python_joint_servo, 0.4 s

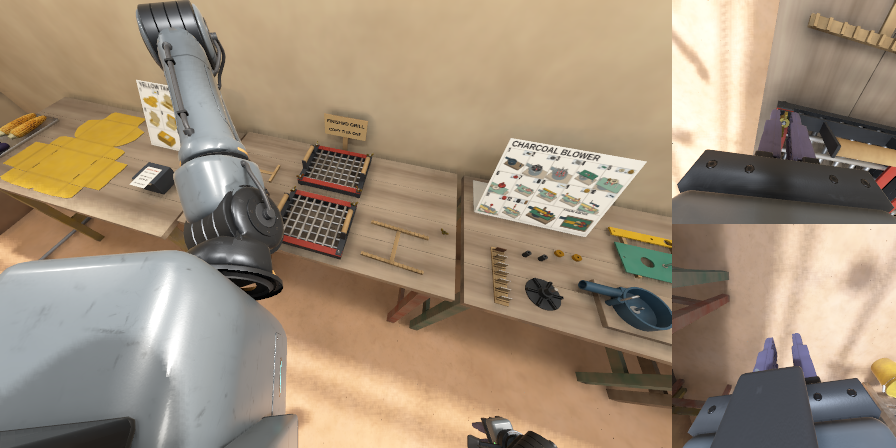R joints 59 10 -80 42 -69 -23 115, 554 -130 771, 0 -1 -100, 0 -100 1, 24. L joints 31 120 -126 127 1 -11 54, -45 512 880, 0 0 -100, 32 95 0, 13. Torso joints 488. Base. Head 85 58. Camera 166 69 1607, 5 53 -85, 100 -9 0
right.servo_j([1.023, 0.183, -1.389, 0.742, -1.197, -0.408, 2.001])
right.gripper.move(0.024)
left.servo_j([0.541, 2.101, -2.197, 2.216, 0.017, -0.194, 0.941])
left.gripper.move(0.013)
torso.move(0.488)
base.move(0.000, 0.000, 0.000)
head.move(1.482, 1.011)

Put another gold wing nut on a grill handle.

right.servo_j([1.023, 0.184, -1.389, 0.742, -1.197, -0.407, 2.002])
left.servo_j([0.430, 2.062, -2.147, 2.215, 0.092, -0.200, 0.291])
left.gripper.move(0.000)
